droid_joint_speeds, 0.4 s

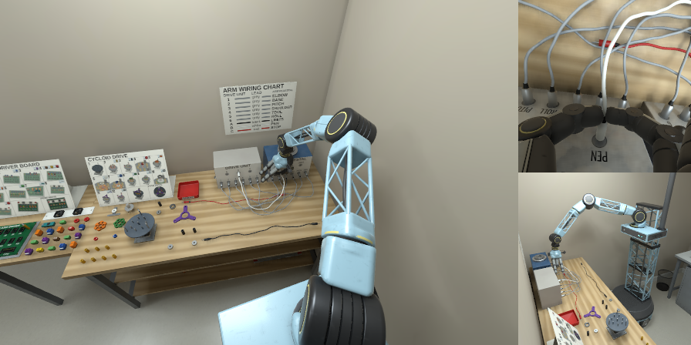R joints 36 72 33 73 -44 41 -79, 862 -237 114, 12 3 -99, 5 100 3, 0, tips 0 -13 157, 30 118 162, 0 10 159, -30 112 167. Torso joints 721. Base. Camera 16 178 1074, 67 -22 -71, -31 -95 0

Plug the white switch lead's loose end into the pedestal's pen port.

[-0.03, 0.05, 0.02, -0.12, 0.02, 0.06, -0.05, 1.00, 0.000, 0.000, 0.000, 0.000, -0.024, 0.016, 0.000, 0.000, 0.000, 0.000, -0.006, 0.006, 0.000, -0.001, 0.000, 0.000]
